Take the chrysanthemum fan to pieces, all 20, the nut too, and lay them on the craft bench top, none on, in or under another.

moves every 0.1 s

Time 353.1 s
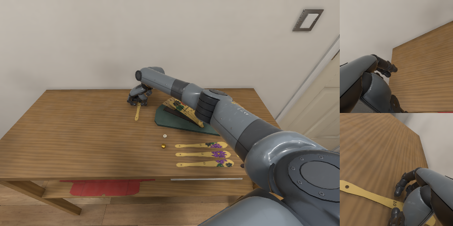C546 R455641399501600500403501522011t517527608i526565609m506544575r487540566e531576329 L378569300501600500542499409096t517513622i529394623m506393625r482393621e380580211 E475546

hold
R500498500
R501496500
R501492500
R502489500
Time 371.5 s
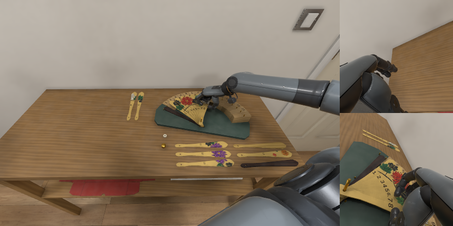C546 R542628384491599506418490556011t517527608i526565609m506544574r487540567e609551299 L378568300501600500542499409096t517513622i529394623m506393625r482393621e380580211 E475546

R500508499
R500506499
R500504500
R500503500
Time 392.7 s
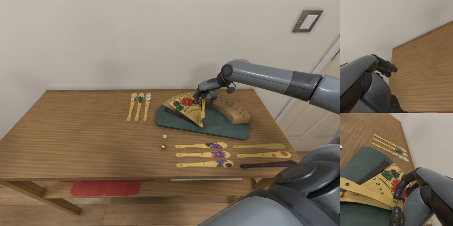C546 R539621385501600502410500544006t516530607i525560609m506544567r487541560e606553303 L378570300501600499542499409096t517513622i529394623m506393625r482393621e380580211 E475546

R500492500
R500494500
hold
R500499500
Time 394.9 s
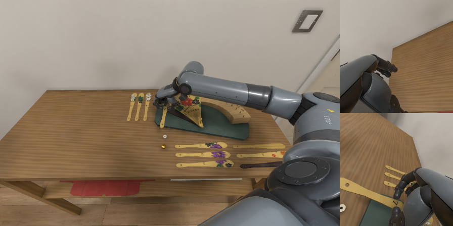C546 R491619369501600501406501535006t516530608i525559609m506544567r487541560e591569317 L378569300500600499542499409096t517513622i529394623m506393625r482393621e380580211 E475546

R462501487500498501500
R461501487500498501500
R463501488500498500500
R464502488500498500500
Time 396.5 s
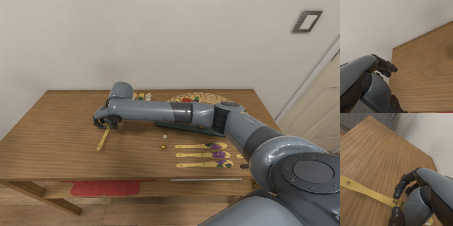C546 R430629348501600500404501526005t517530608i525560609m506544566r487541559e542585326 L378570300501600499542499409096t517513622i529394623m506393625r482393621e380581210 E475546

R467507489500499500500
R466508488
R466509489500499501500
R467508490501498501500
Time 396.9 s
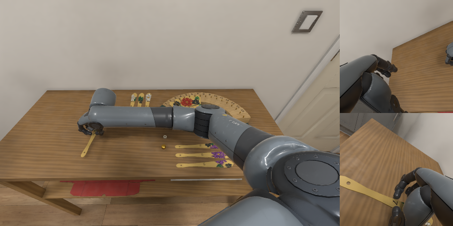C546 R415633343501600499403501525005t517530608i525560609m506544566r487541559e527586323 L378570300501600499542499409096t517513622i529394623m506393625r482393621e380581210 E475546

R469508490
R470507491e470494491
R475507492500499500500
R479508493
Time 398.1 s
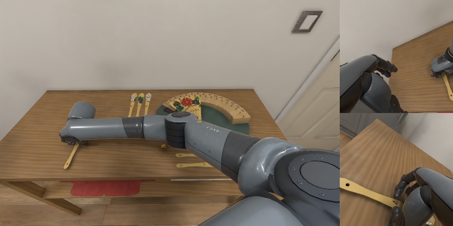C546 R397642337501600500403501523005t517530608i525560609m506544566r487541559e508584314 L378570300501600500542499409096t517513622i529394623m506393625r482393621e380581210 E475546

R500501500
hold
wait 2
Rt501502499i500498499
Rt501500500i500499500
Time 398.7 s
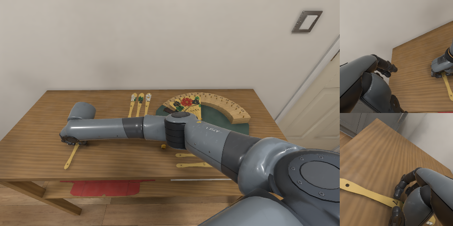C546 R397643337501600500403501523005t517530608i525560609m506544566r487541559e508584314 L378570300501600500542499409096t517513622i529394623m506393625r482393621e380581210 E475546

Rt500499500i500501500
Rt500498500i500502500
Rt499497500i500503500
Rt500497500i501505500m500500504r500499503
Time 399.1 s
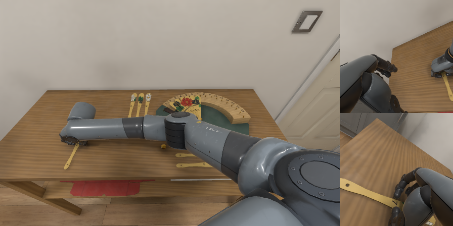C546 R397643337501600500403501523008t517528608i525561609m506544566r487541559e508584314 L378570300501600500542499409096t517513622i529394623m506393625r482393621e380581210 E475546

Rt500499500m500500506r500499505
Rm500500506r500499506
Rm500500505r500500505
hold
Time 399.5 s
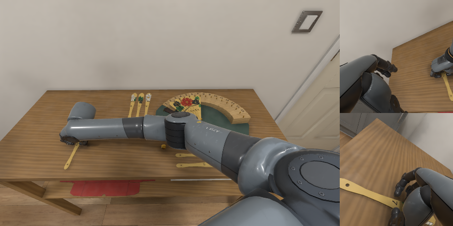C546 R397643337501600500403501523011t517527608i526565609m506544573r487540565e508584314 L378570300501600500542499409096t517513622i529394623m506393625r482393621e380581210 E475546

hold
R501498500m500500501
R501496500
R501492500
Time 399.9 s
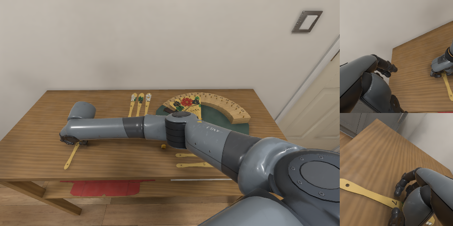C546 R397642337501600500403501523011t517527608i526565609m506544575r487540566e509584315 L378570300501600500542499409096t517513622i529394623m506393625r482393621e380581210 E475546

R501488500
R506487502
R514487504
R524487508500500501500
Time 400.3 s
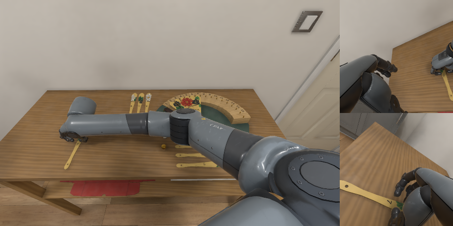C546 R400636338501600500403501523011t517527608i526565609m506544575r487540566e513584318 L378570300501600500542499409096t517513622i529394623m506393625r482393621e380581211 E475546

R531488510
R536489512
R540490513500501500500
R541490514e541499512
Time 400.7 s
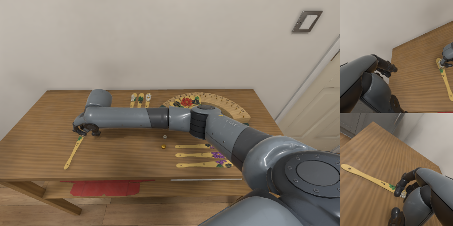C546 R415631343499600500403499524011t517527608i526565609m506544575r487540566e528586323 L378570300501600500542499409096t517513622i529394623m506393625r482393621e380581210 E475546

R542490514
R540489514499500501500
R540489514
R540490514500501500500
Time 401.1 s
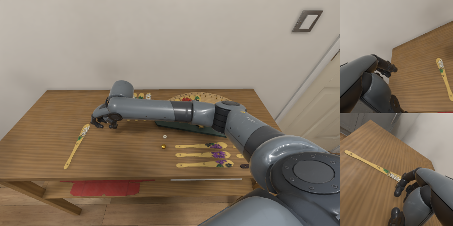C546 R433626350498600500403498524011t517527608i526565609m506544575r487540566e546584327 L378570300501600500542499409096t517513622i529394623m506393625r482393621e380581211 E475546

R541490514500501500500
R541491513
R541492514500500500500
R541494515500501501500e535489496
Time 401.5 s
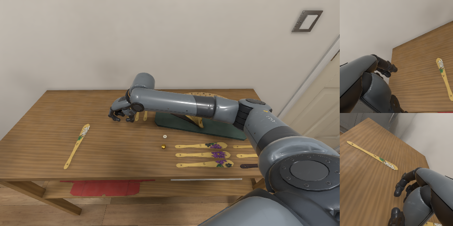C546 R451622356497600501403497525011t517527608i526565609m506544575r487540566e562582326 L378570300501600500542499409096t517513622i529394623m506393625r482393621e380581211 E475546

R541496515
R542498514
R542500513500500500500
R540500514500501501500
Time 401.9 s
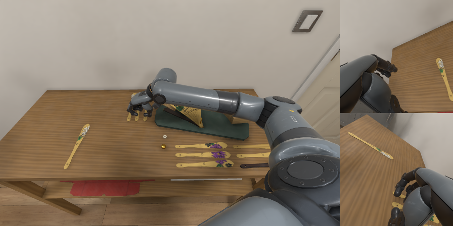C546 R469621362496600501404496526011t517527608i526565609m506544575r487540566e577577322 L378570300501600500542499409096t517513622i529394623m506393625r482393621e380581211 E475546

R540500514
R541500514
R542500514500500500500
R543500514500501501500
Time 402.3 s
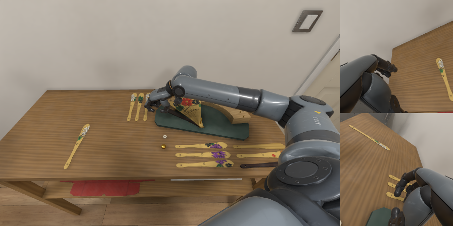C546 R487621369495600502404495527011t517527608i526565609m506544575r487540566e589572317 L378570300501600500542499409096t517513622i529394623m506393625r482393621e380580211 E475546

R543501514
R542500513500501500500
R541500513e517483488
R541500514500500501500
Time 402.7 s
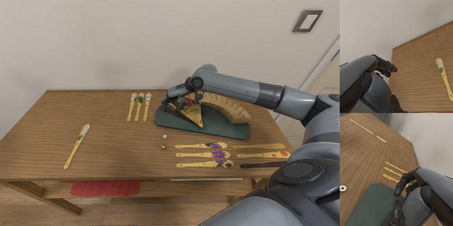C546 R505621375494600502404493528011t517527608i526565609m506544575r487540566e598565311 L378570300501600500542499409096t517513622i529394623m506393625r482393621e380581211 E475546

R541500514500500501500
R542500515500501501500
R542499515
R540500513500501500500
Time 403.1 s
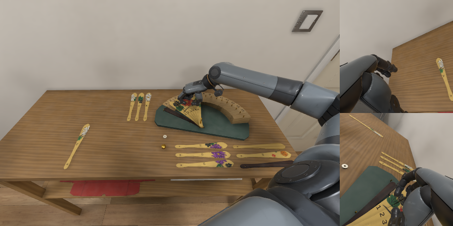C546 R523621381492600503405491529011t517527608i526565609m506544575r487540566e603561307 L378570300501600500542499409096t517513622i529394623m506393625r482393621e380581211 E475546

R535502511500501500500
R526506509
R517509507
R508512504500500500500
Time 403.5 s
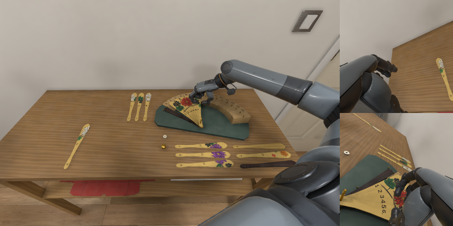C546 R535623386491600503405491530011t517527608i526565609m506544575r487540566e604561305 L378570300501600500542499409096t517513622i529394623m506393625r482393621e380581211 E475546

R502514501
R500515499
R500513499
R500511499
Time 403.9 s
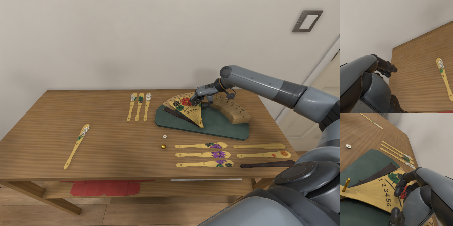C546 R536630386491600503405491530011t517527608i526565609m506544575r487540566e604565305 L378570300501600500542499409096t517513622i529394623m506393625r482393621e380581211 E475546

R500510500e499501501
R500508500
R500506500
R500505500
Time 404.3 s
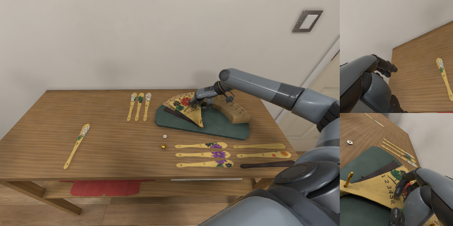C546 R536633386491600503405491530011t517527608i526565609m506544575r487540566e603565305 L378569300501600499542499409096t517513622i529394623m506393625r482393621e380580211 E475546

R500504500
hold
R500502499
hold
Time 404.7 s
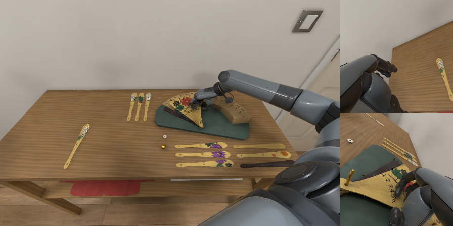C546 R536634386491600503405491530011t517527608i526565609m506544575r487540566e603566305 L378569300501600499542499409096t517513622i529394623m506393625r482393621e380580211 E475546

hold
hold
Rt501503500i500496500
Rt500505500i499495500
Rt500504500i499495500
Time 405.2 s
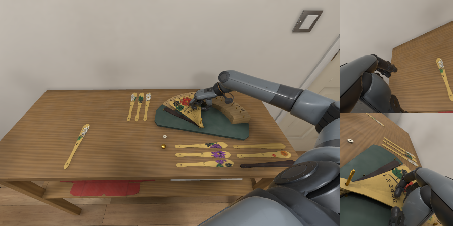C546 R536634385491600503405491530007t517530608i525562609m506544575r487540566e603566305 L378569300501600500542499409096t517513622i529394623m506393625r482393621e380580211 E475546

Ri499495500
Rt501498500i500498499
Rt501501499i500497498m500500498r500500498
Rm500500497r500500497
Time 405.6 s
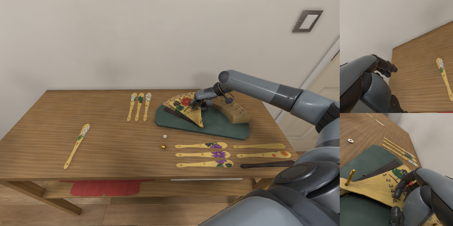C546 R536634385491600503405491530006t517530607i525560609m506544574r487540565e603566305 L378569300501600500542499409096t517513622i529394623m506393625r482393621e380580211 E475546

Rt501504498i500496498m500500497
Rt500503499m500500497r500500497
Rm500500497r500500497
Rm500500497
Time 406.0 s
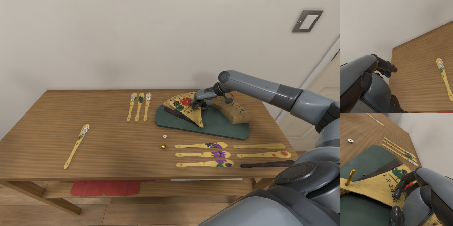C546 R536634385492600503405491530006t517530607i525560609m506544570r487540561e603566306 L378569300501600500542499409096t517513622i529394623m506393625r482393621e380580211 E475546

Rm500500497r500501498
R500499500500500498500
R500498500500500497500m500501498r500501498
R500497500500500495500
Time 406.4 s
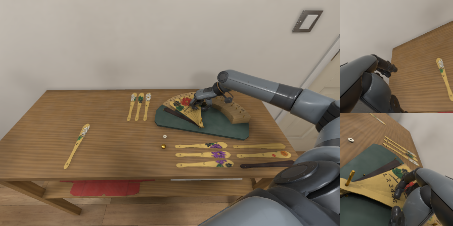C546 R536634385495600503405494530006t517530607i525560609m506544567r487542559e603565306 L378569300501600499542499409096t517513622i529394623m506393625r482393621e380580211 E475546

R500496500499500494500
R500495500500500495500
R500495500500500497500
R500494500
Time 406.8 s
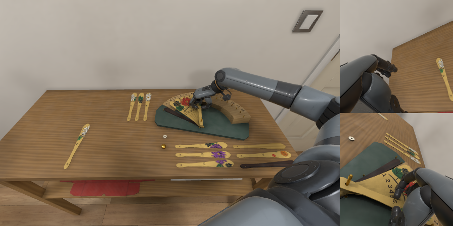C546 R536632385501600502405500530006t517530607i525560609m506545566r487542559e602564307 L378569300501600500542499409096t517513622i529394623m506393625r482393621e380580211 E475546

R500494500
R500494500
R500495500
R500496500
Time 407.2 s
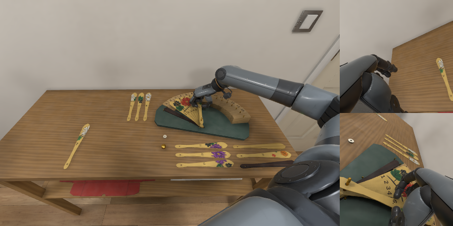C546 R536630385501600502405500530006t517530607i525560609m506545566r487542559e603562307 L378569300501600500542499409096t517513622i529394623m506393625r482393621e380580211 E475546

R499497500
hold
hold
hold
R500498500
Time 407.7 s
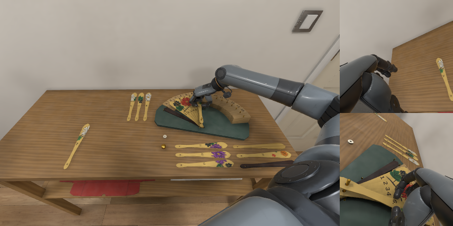C546 R535629385501600502405500530006t517530607i525560609m506545566r487542559e603562307 L378569300501600499542499409096t517513622i529394623m506393625r482393621e380580211 E475546

R500497500
R500495500
R500494500
R500494500
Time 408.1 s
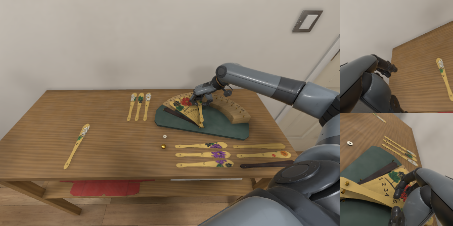C546 R536627386501600502405500530006t517530607i525560609m506545566r487542559e603561307 L378569300501600499542499409096t517513622i529394623m506393625r482393621e380580211 E475546

R500494500
R500494500
R500494499
R500494500
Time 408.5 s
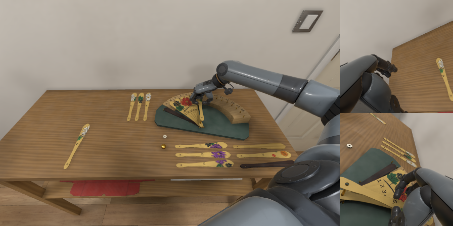C546 R536625385501600502405500530006t517530607i525560609m506545566r487542559e603560307 L378569300501600499542499409096t517513622i529394623m506393625r482393621e380580211 E475546

R500494500
R501493500
R501493500
R500492500
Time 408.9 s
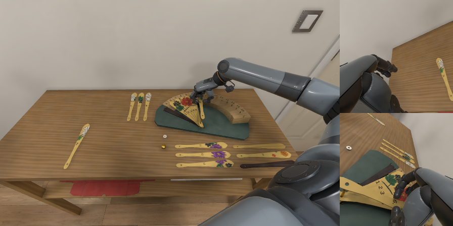C546 R536622386501600502405500530006t517530607i525560609m506545566r487542559e603559306 L378569300501600499542499409096t517513622i529394623m506393625r482393621e380580211 E475546

R500491499
R500492499
R500495500
hold
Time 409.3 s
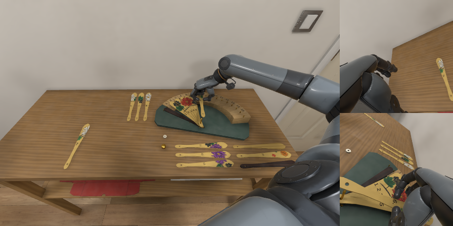C546 R536619385501600502405500530006t517530607i525560609m506545566r487542559e604557306 L378569300501600500542499409096t517513622i529394623m506393625r482393621e380580211 E475546

R500499500
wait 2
R497500499
R493500498
R487500496
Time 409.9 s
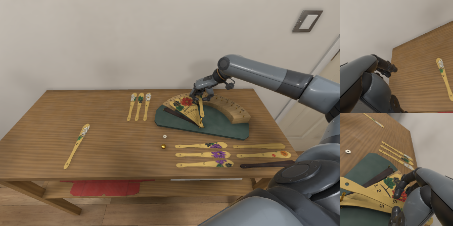C546 R534619385501600502405500530006t517530607i525560609m506545566r487542559e604558306 L378569300501600500542499409096t517513622i529394623m506393625r482393621e380580211 E475546

R481500494
R475500491500499500500
R470500488
R465500487500499500500e493504508
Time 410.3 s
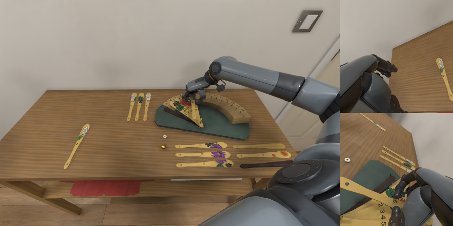C546 R524619381501600502404500529006t517530607i525560609m506545566r487542559e602560308 L378569300501600499542499409096t517513622i529394623m506393625r482393621e380580211 E475546

R463500486
R462499486499499500500
R463500486
R463500487
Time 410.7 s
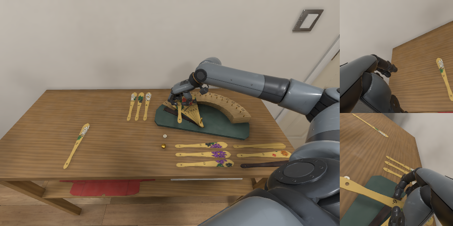C546 R508618375502600501404501528006t517530607i525560609m506545566r487542559e597562312 L378569300501600499542499409096t517513622i529394623m506393625r482393621e380580211 E475546

R463500487
R463501487500499501500
R463501487
R462500486500499500500
